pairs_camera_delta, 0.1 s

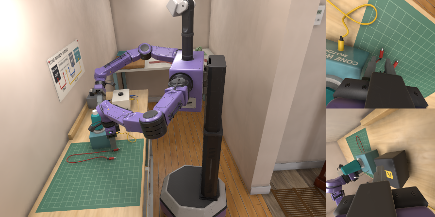R -397 -21 1369, 6 96 -26, 2 26 97, 0. L -263 186 1150, 5 87 50, 34 45 -82, 27. Base. Camera 770, -5 -87 -50

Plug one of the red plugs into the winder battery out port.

R: position x=+0 y=+0 z=+0 grip=+1 | L: position x=+3 y=+17 z=+9 rotation rx=-0.1 ry=-0.7 rz=-0.4 | base forward=+0 left=+0 turn_left=+0.0
